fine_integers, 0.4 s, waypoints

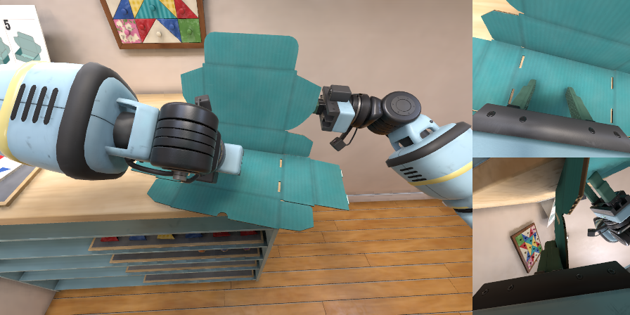R 603 -141 967, 27 96 0, -96 27 0, 0. L 517 16 868, 56 -15 -82, -25 -97 0, 60. Base. Head -3 46. Camera 231 -4 1181, 70 -4 -72, -5 -100 0
60303,-14086,96741,-10108,13257,10083,0,51651,1559,86829,28966,-3747,9209,5969,0,0,0,-508,8001

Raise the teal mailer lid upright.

63554,-15060,94779,-10106,13254,10086,0,51763,1575,86259,28998,-3749,9089,5973,0,16,0,-503,7999
